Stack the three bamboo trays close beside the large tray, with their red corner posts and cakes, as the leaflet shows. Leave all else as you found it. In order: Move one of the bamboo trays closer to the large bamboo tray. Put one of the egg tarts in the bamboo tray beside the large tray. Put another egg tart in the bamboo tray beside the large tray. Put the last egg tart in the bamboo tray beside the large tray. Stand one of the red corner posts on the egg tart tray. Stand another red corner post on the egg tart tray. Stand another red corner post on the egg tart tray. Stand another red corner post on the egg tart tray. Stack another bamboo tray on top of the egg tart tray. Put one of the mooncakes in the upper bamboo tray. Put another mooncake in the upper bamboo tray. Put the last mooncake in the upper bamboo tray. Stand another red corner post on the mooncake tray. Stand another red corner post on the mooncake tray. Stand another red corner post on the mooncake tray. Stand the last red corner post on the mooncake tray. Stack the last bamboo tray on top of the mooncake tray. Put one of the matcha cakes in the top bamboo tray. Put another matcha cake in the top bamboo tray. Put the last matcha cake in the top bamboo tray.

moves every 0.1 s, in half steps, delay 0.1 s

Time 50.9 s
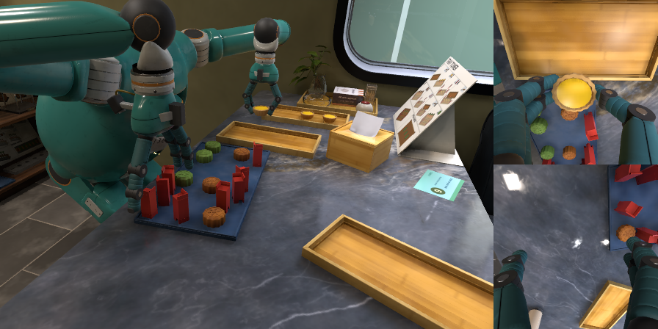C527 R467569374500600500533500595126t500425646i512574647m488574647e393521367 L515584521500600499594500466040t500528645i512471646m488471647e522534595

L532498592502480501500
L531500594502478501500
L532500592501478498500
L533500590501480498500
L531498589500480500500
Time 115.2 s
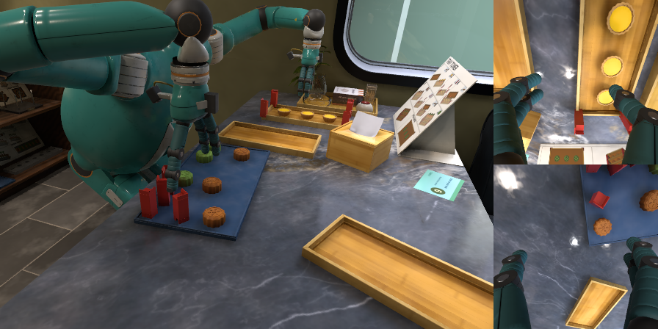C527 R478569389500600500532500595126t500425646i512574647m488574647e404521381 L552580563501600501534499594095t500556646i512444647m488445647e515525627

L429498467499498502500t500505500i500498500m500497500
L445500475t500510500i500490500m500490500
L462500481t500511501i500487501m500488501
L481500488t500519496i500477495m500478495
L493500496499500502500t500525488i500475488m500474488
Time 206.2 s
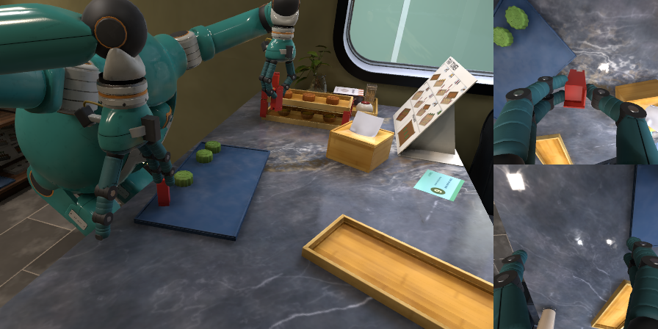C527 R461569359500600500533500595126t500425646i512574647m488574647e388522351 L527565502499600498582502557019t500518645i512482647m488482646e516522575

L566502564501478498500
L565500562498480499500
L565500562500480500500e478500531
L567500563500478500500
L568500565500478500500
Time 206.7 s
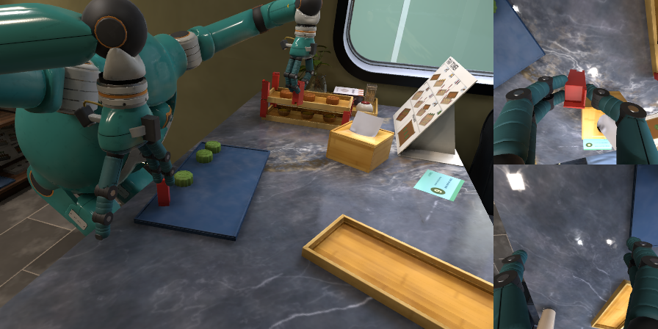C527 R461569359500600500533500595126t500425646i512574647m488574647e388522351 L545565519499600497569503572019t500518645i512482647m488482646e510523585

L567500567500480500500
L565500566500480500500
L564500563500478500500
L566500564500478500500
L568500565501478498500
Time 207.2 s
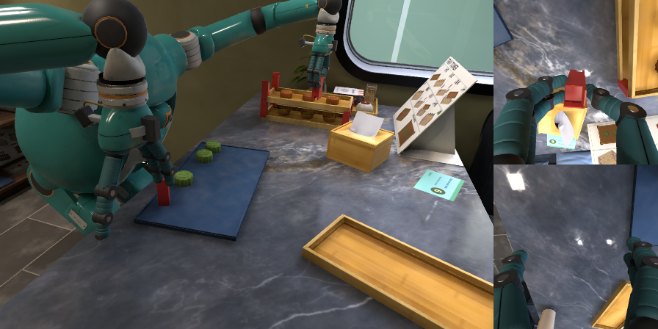C527 R461569359500600500533500595126t500425646i512574647m488574647e388522351 L563565537498600496553504584019t500518645i512482647m488482646e509525587

L570502566501480498500
L568502565498480499500
L563502558500480500500e515498479
L555498550501482498500
L544496538501488498500
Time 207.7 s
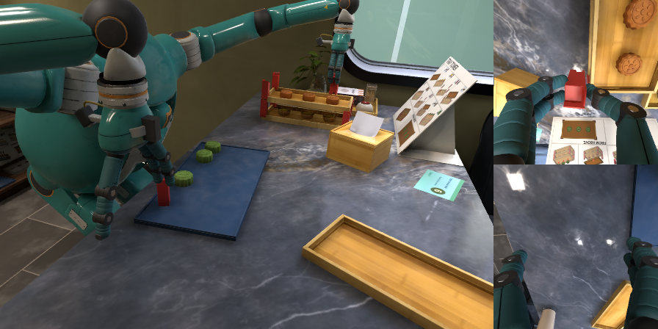C527 R461569359500600500533500595126t500425646i512574647m488574647e388522351 L580565554499600495537505593019t500518645i512482647m488482646e513526582

L531498527501492498500
L516500513501494498500
L505500503
hold
hold
Lt500486495i500513495m500513495 B500501500
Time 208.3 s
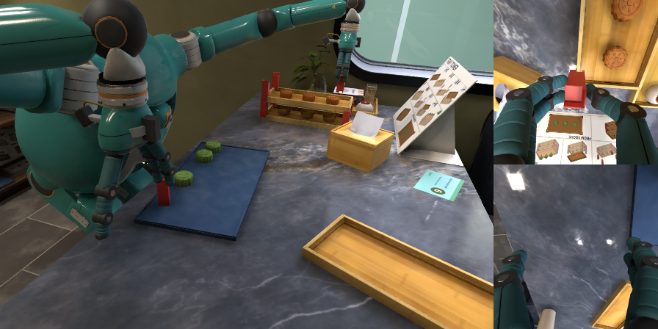C527 R461569359500600500533500595126t500425646i512574647m488574647e388522351 L584565558500600496532504594019t500518645i512482647m488482646e515526579

B501504500
B502509500
B504516500
B506522500
B508527500
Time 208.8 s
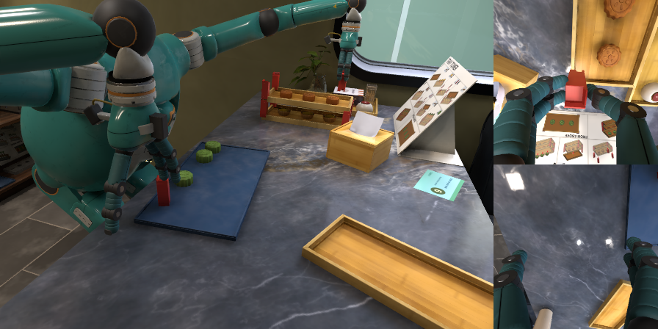C527 R465569364500600500533500595126t500425646i512574647m488574647e392522357 L588565563500600496532504595019t500519645i512482646m488482646e519526585

B508531500
B509533500
B509534500
B509534499
B509533499
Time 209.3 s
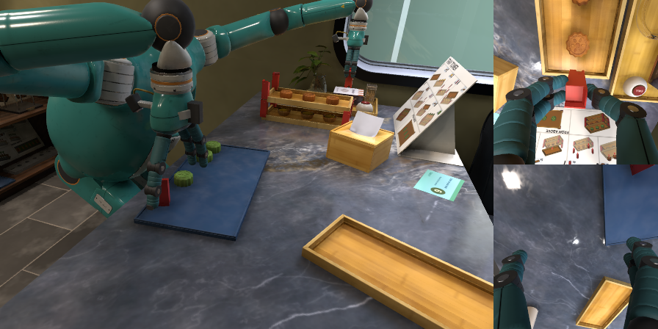C527 R475569380500600500533500595126t500425646i512574647m488574647e402522372 L599565578500600496533504594019t500519645i512482646m488482646e529526600

B508530500
B507526500
B505521500
B504515500
B502508500
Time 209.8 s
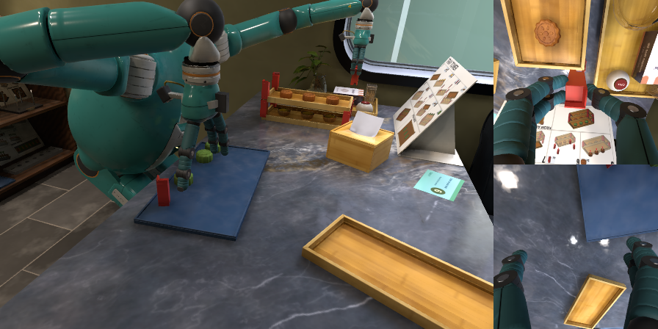C527 R483569391500600500533500594126t500425646i512574647m488574647e409522384 L606565590500600495533504594019t500519645i512482646m488482646e537526611

hold
hold
hold
hold
hold
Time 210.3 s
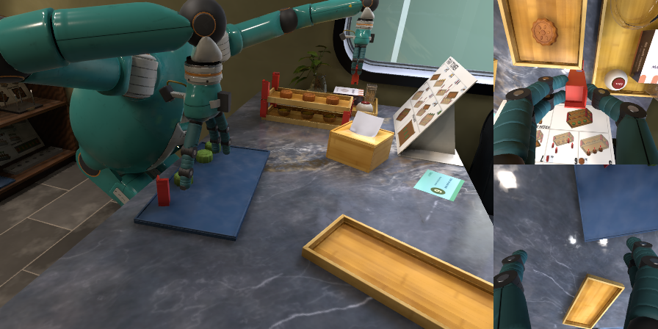C527 R483569391500600500533500594126t500425646i512574647m488574647e410522384 L606565590500600496533504594019t500519645i512482646m488482646e537526612

hold
hold
L498522504
L497544505
L498552504
L500548500
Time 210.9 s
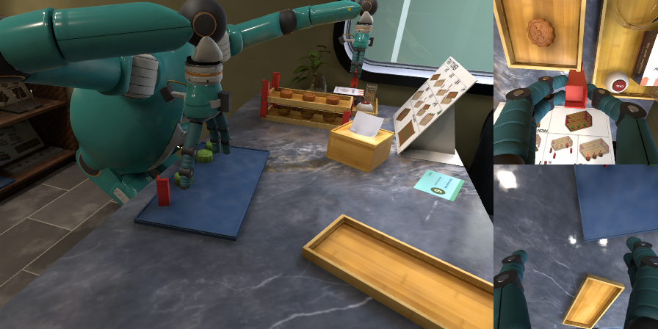C527 R483569391500600500533500594126t500425646i512574647m488574647e410522384 L606571591500600496533504594019t500519645i512482646m488482646e536528614

L500530500
L500510500
hold
L500500500
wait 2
L500504500502500501500
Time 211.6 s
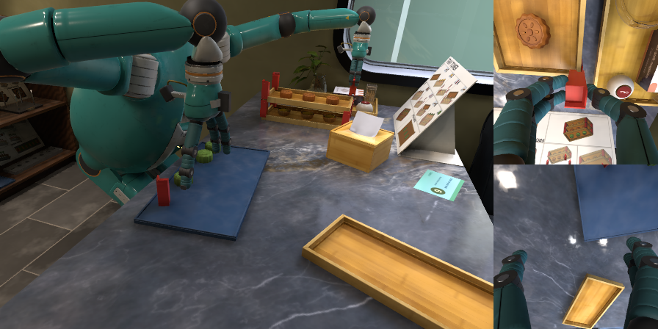C527 R483569391500600500533500594126t500425646i512574647m488574647e410522384 L606576591500600496533504594019t500519645i512482646m488482646e536530615

L498508499504500502500
L499512497504500502500
L501512498
L502512501
L500510500
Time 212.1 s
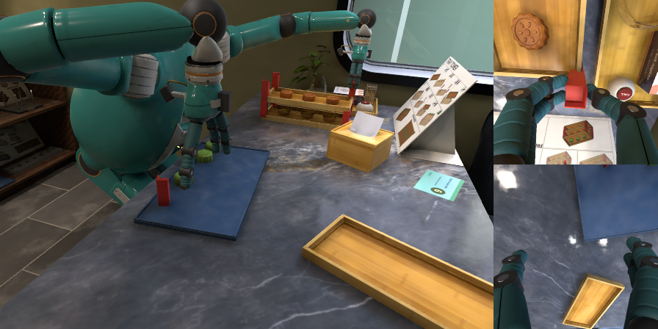C527 R483569391500600500533500594126t500425646i512574647m488574647e410522384 L606579590499600498533503595019t500519645i512482646m488482646e536530614

L500508500
L500506500
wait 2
Lt500488496i500509497m500509497
Lt500496499i500503499m500503499
Lt500501500i500499500m500499500
Lt500502500i500498500m500498500
Lt500503500i500497500m500497500
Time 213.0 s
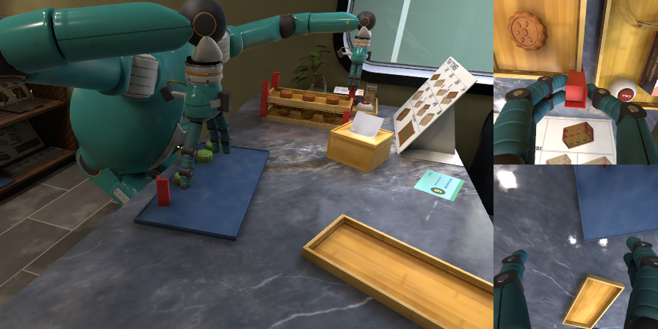C527 R483569391500600500533500594126t500425646i512574647m488574647e410522384 L606580590499600498533503595022t500520645i512481646m488481646e536531615

Lt500504500i500496500m500496500
Lt500509500i500491500m500491500
hold
hold
Lt500502500
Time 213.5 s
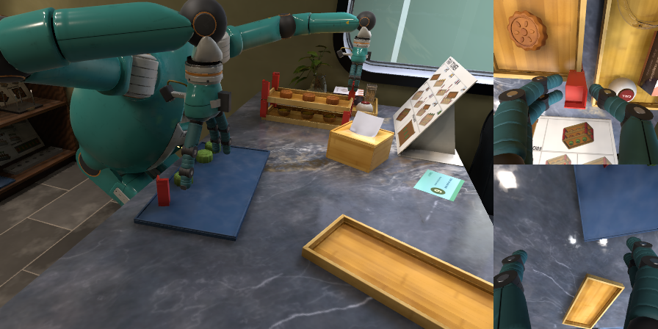C527 R483569391500600500533500594126t500425646i512574647m488574647e410522384 L606581590499600498533503595039t500529646i512473646m488473646e536531615

hold
hold
L499476502
L497450501503500499500
L494426495504504497500
L486420484504508497500
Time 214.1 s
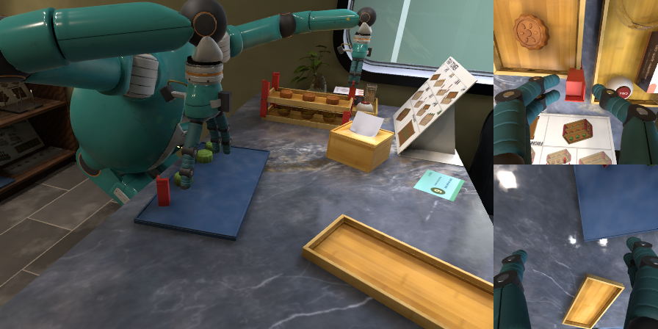C527 R483569391500600500533500594126t500425646i512574647m488574647e410522384 L606573591499600499533501594042t500530646i512471646m488471646e536528614

L466440465503518499500
L445470448502528501500
L436490441500534500500
L433500437500534500500
L435506438499534502500e486492515
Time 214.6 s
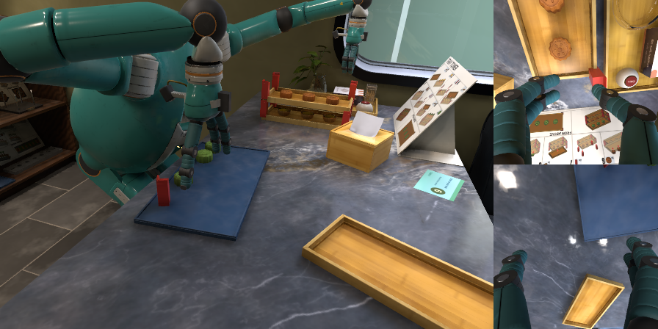C527 R483569391500600500533500594126t500425646i512574647m488574647e410522384 L594562579501600500553499585042t500530646i512471646m488471646e532525618

L435506438499534502500
L435502438499534502500
L436502439499534502500
L438502440499534502500
L438504440499534502500t500499500
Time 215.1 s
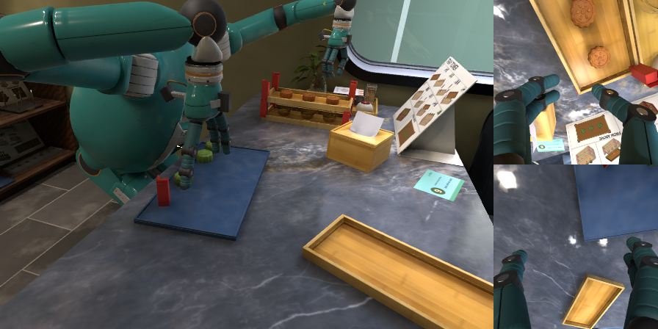C527 R483569391500600500533500594126t500425646i512574647m488574647e410521384 L576563562501600500577499564042t500530646i512471646m488471646e531524618

L437504437499534502500
L437504437499534502500
L438506436499534502500e515492474
L440506437500532500500
L440508437500532500500
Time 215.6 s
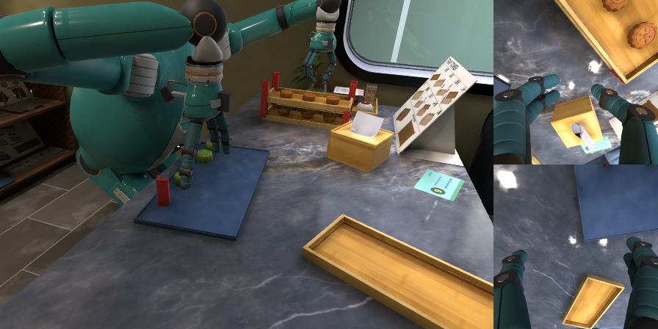C527 R483569391500600500533500595126t500425646i512574647m488574647e410523384 L559565545500600500593500536041t500529646i512471646m488471646e535523612

L442512437499534502500
L439514438499534502500
L437512437499534502500
L437512437499534502500
L437512437500534500500
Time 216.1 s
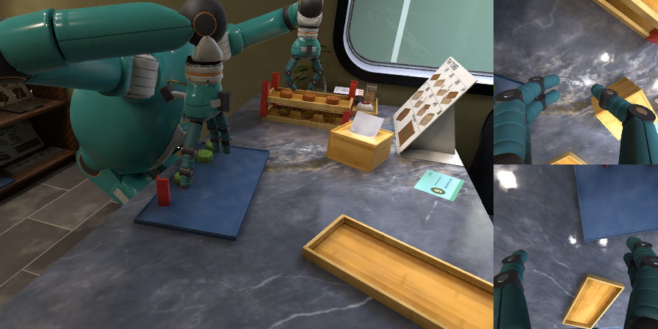C527 R483569391500600500533500594126t500425646i512574647m488574647e410522384 L542568527500600500600500505041t500529646i512471646m488471646e543523599

L436512439500532500500e523494436
L438510440499532502500t500499500
L439510438499534502500t500500499i500501500m500501500
L439512438497534501500t500501500
L441514439498534499500t500501500
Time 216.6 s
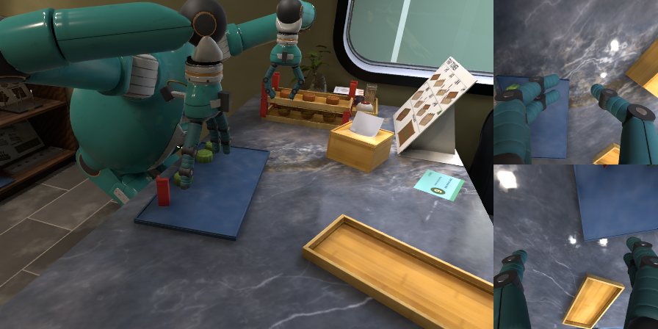C527 R483569391500600500533500594126t500425646i512574647m488574647e410522384 L525571511500600500596500473040t500529645i512471646m488471646e548522579

L441514439500534500500
L440514437500532500500
L440512437499532502500e493496411
L444510434499534502500
L445510432500534500500
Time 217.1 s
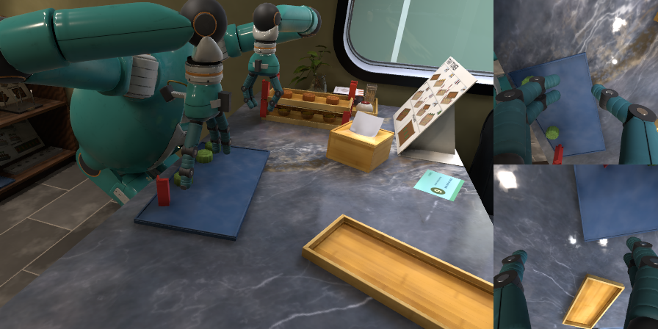C527 R483569391500600500533500594126t500425646i512574647m488574647e410522384 L509575493500600500583500445040t500530645i512472646m488472646e548522554

L445512430498534499500
L447514431497534501500
L449512432499532502500
L449512432500532500500
L447514431498534499500
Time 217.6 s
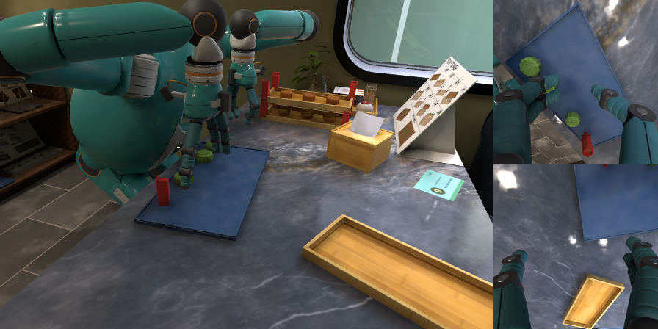C527 R483569391500600500533500594126t500425646i512574647m488574647e410522384 L495578474500600500562501421040t500530645i512472646m488472646e540524530

L447514431498534499500
L447512431497534501500t500496500i500503500m500502500
L447512431499534502500t500500501i500500501m500499500
L448514429500532500500t500499500i500500501m500500501
L449514432498532499500t500501500i500499500
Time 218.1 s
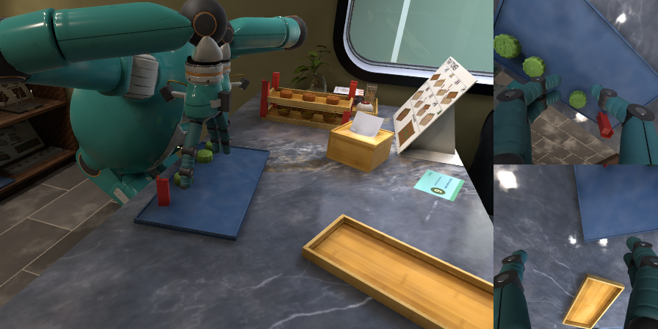C527 R483569391500600500533500594126t500425646i512574647m488574647e410522384 L480581455500600501533501406038t500528646i512473647m488472646e526527511

L450516439497530501500
L456518449497526501500m500501500
L472526470498516499500
L487532489498508499500
L497522496
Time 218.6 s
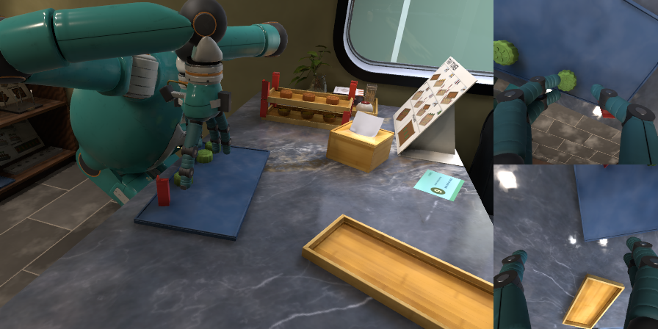C527 R483569391500600500533500594126t500425646i512574647m488574647e410522384 L470587443500600500512500401039t500529646i512472647m488472647e516531501

L500508500
hold
hold
hold
B499495500
B496488500
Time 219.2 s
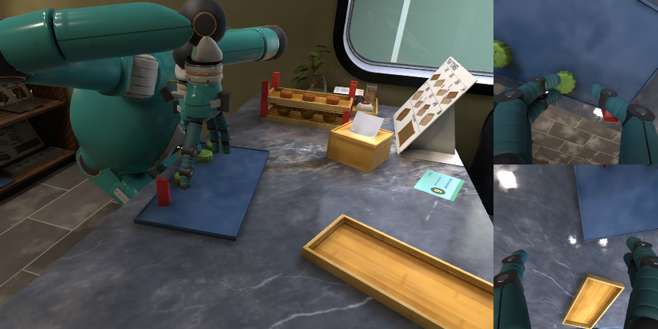C527 R483569391500600500533500594126t500425646i512574647m488574647e409522383 L470589442500600500511500401039t500529646i512472647m488472647e515532501

B494481500
B492475500
B491470500
B490469500
B491470500
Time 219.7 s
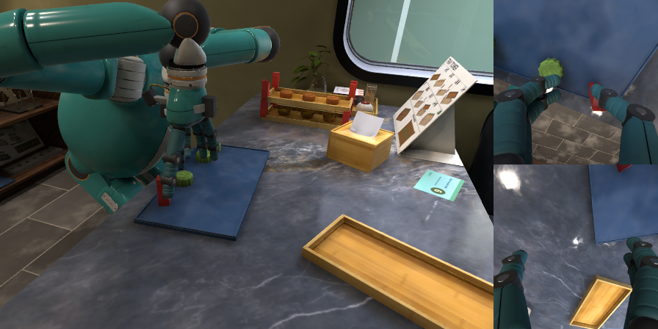C527 R475569381500600500533500594126t500425646i512574647m488574647e401522372 L462589432500600499511500401039t500529646i512472647m488472647e507532489

B492474500
B494480500
B496488500
hold
hold
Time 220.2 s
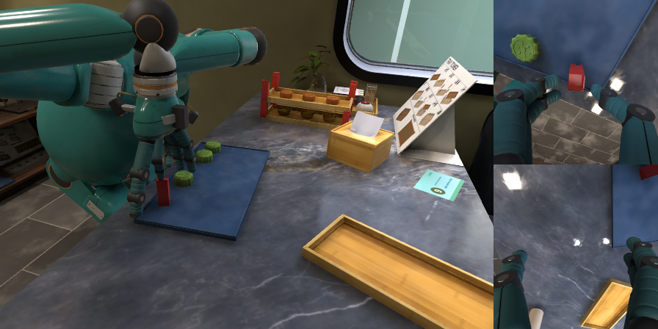C527 R468569371500600500533500594126t500425646i512574647m488574647e395522364 L455589422500600500511500401039t500529646i512472647m488472647e501532481

hold
hold
hold
L500508500
L501516498
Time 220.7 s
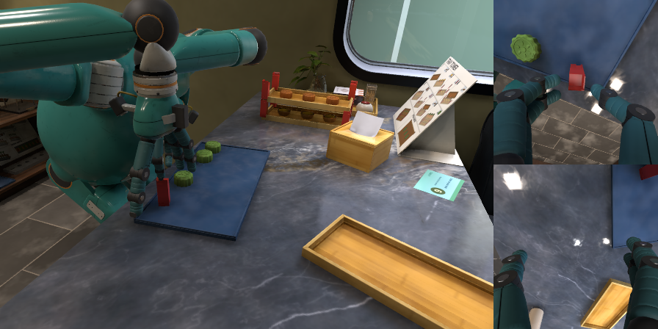C527 R469569372500600500533500594126t500425646i512574647m488574647e395522364 L455589423500600500511500401039t500529646i512472647m488472647e501532482

L499526497
L500532496
L499534497
L500532500
L500524500
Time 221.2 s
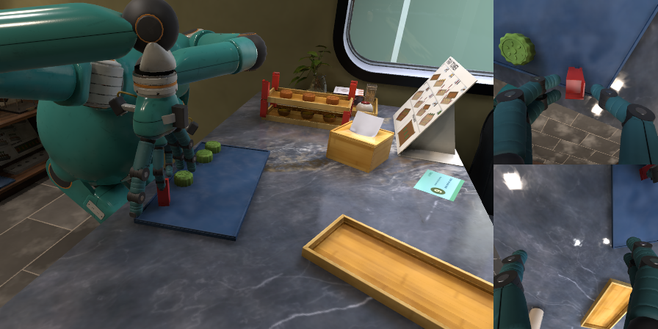C527 R469569372500600500533500594126t500425646i512574647m488574647e395522364 L455597422500600500511500401039t500529646i512472647m488472647e501536481

L500516500
hold
hold
Lt500496500i500504500m500505500
L500500500t500488500i500512500m500513500
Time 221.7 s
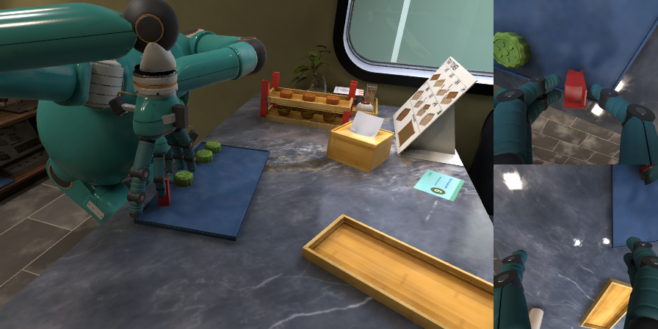C527 R469569372500600500533500594126t500425646i512574647m488574647e395522364 L455600422500600500511500401039t500529646i512472647m488473647e501537481

Lt500488500i500512500m500513500
Lt500494500i500505500m500504500
Lt500495498i500503498m500504498
Lt500489495i500508497m500509496
Lt500484493i500512495m500513495
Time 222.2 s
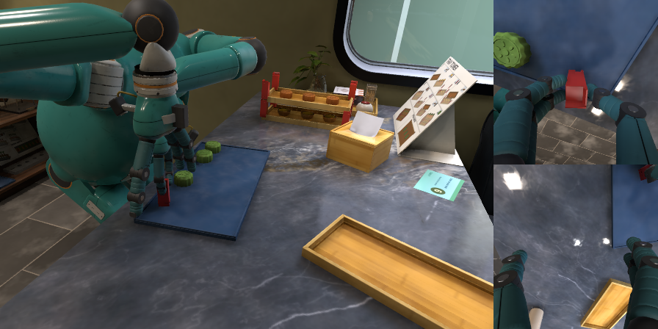C527 R469569372500600500533500594126t500425646i512574647m488574647e395522364 L455600422500600500511500401021t500520646i512481647m488481647e501537481

hold
Li500513496m500513495
Li500512496
hold
hold
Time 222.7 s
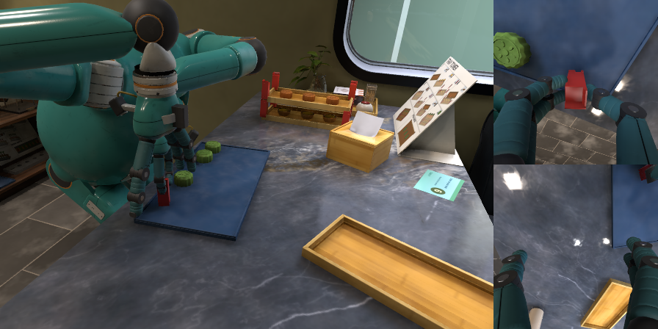C527 R469569372500600500533500594126t500425646i512574647m488574647e395522364 L455600422500600500511500401019t500518645i512482646m488482646e501537481

L497476501
L499452502
L505428507500498500500
L518420518500494500500
L538436539500490500500
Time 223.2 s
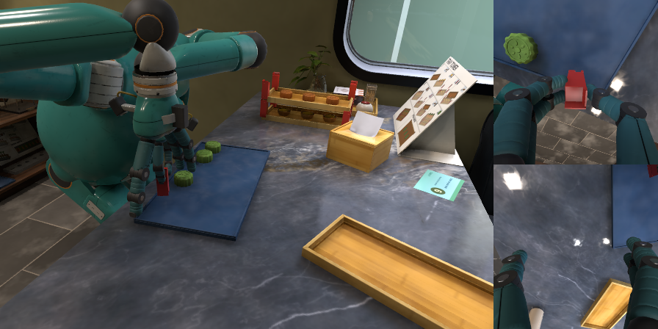C527 R468569372500600500533500594126t500425646i512574647m488574647e395522364 L456588423500600499512499401019t500518645i512482646m488482646e503530483

L559464561502486501500
L569480572502484501500
L571488573500484500500
L571490573500484500500
L570490575502484501500
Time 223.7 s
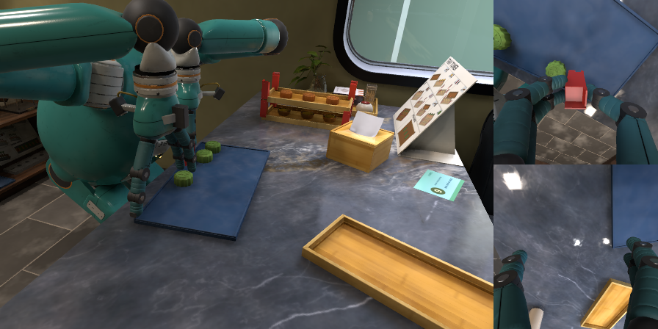C527 R469569372500600500533500594126t500425646i512574647m488574647e395522364 L472580441500600499526499403019t500518645i512482646m488482646e521527501

L568490574502484501500
L567490572503484499500
L568488570503484499500
L565488571502484501500
L569488572502484501500
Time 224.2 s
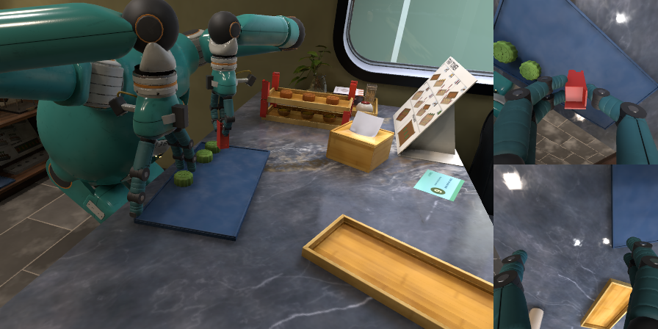C527 R469569372500600500533500594126t500425646i512574647m488574647e395522364 L491577460500600499540499408019t500518645i512482646m488482646e533527525

L571490573501484498500
L571492573501484498500
L570492571502484501500
L569494572502484501500e501500597
L568496574500484500500
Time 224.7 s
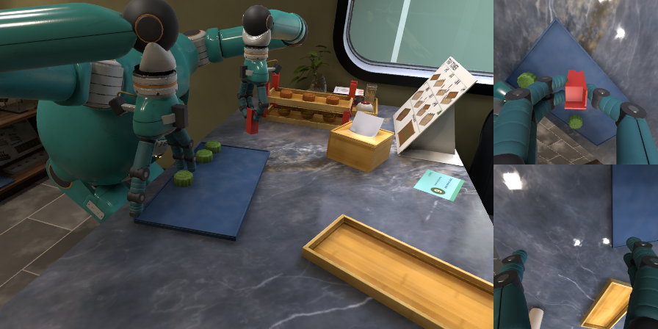C527 R469569372500600500533500594126t500425646i512574647m488574647e395522364 L510574480499600500554500416019t500518645i512482646m488482646e536528552

L568494574501484498500
L571492573501484498500
L569494572500484500500
L569494572502484501500
L568492574502484501500e472494569
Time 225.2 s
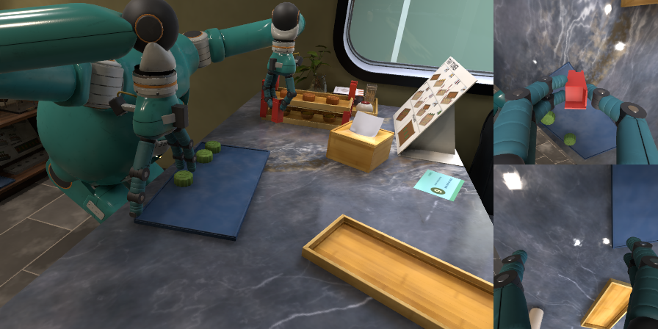C527 R469569372500600500533500594126t500425646i512574647m488574647e395523364 L528573501500600499566500425019t500518645i512482646m488482646e531530576

L567490572501484498500
L571492573501484498500
L571494573500484500500
L571494573500484500500
L570494571501484498500
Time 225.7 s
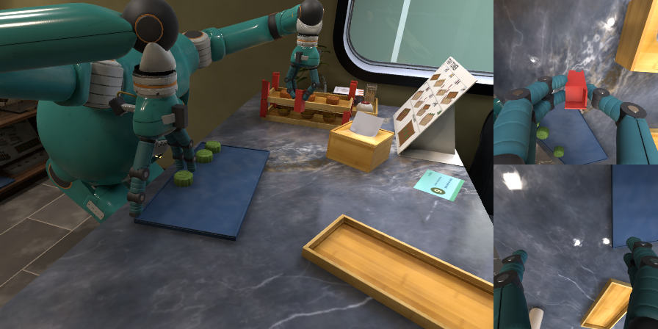C527 R469569372500600500533500594126t500425646i512574647m488574647e395522364 L547571521499600499577500436019t500518645i512482646m488482646e524529591

L567492572501484498500
L567492572501484498500
L567494572501484498500
L572496572500482500500e494496508
L578496563500482500500
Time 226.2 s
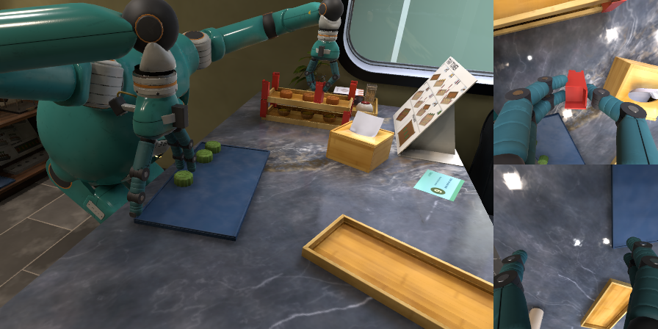C527 R469569372500600500533500594126t500425646i512574647m488574647e395522364 L566569541500600499586500448019t500518645i512482646m488482646e520529597

L581494552501484498500
L589498542503484499500
L590500534502484501500
L577516525500488500500
L556530517501490498500
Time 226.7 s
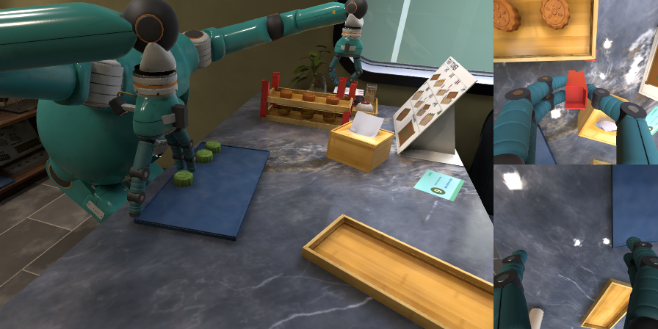C527 R469569372500600500533500594126t500425646i512574647m488574647e395522364 L589569554498600499592501462019t500518645i512482646m488483646e527531587

L531538509
L511536501
L502524501
hold
hold
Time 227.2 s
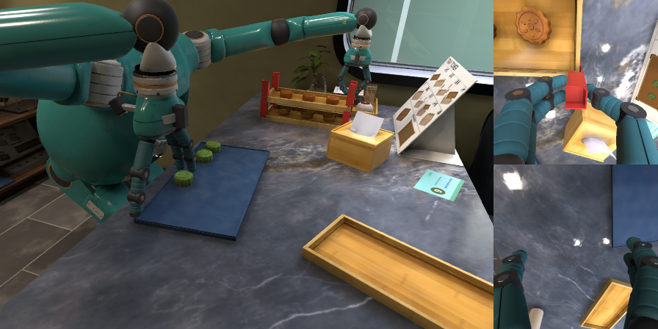C527 R469569372500600500533500594126t500425646i512574647m488574647e395522364 L594577556499600499594501465019t500518645i512482646m488483646e528534585

hold
L497504501
L496508503501502498500
L499512502
L500512500
L500510500
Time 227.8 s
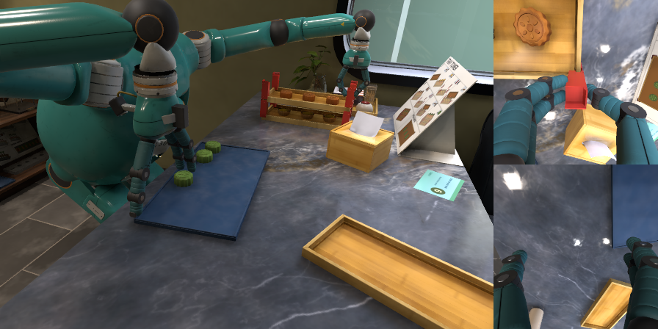C527 R469569372500600500533500594126t500425646i512574647m488574647e395522364 L594579556500600500593500464019t500518645i512482646m488483646e528535587

L500510500
L500508500
L500506500
hold
hold
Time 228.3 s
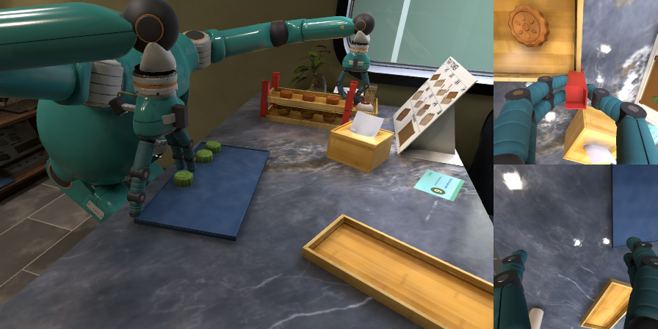C527 R469569372500600500533500594126t500425646i512574647m488574647e395522364 L594581556500600500593500464019t500519645i512482646m488482646e527535587

Lt500489496i500509497m500509497
Lt500496499i500503499m500503499
Lt500501500i500499500m500499500
Lt500502500i500498500m500498500
Lt500503500i500497500m500497500
Lt500504500i500496500m500496500
Lt500509500i500492500m500491500
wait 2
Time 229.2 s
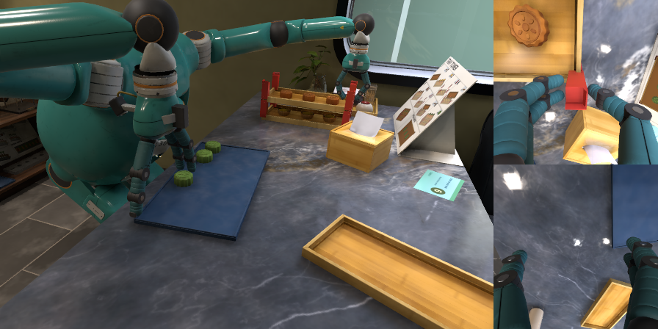C527 R469569372500600500533500594126t500425646i512574647m488574647e395522364 L594581556500600500593500464037t500528645i512474646m488474646e527535587

Li500497500
hold
hold
L500482500
L500464500
L500444500
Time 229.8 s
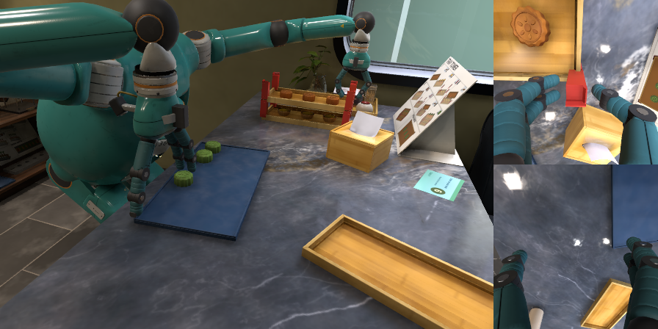C527 R469569372500600500533500594126t500425646i512574647m488574647e395522364 L594577556500600500593500464041t500530645i512471646m488471646e528534587

L499432502t500503500i500497500m500496500
L488434501500506500500
L475444496500516500500t500504500i500496500m500495500
L462466496500526500500t500506500i500494500m500494500
L453488496500530500500i500496500m500496500
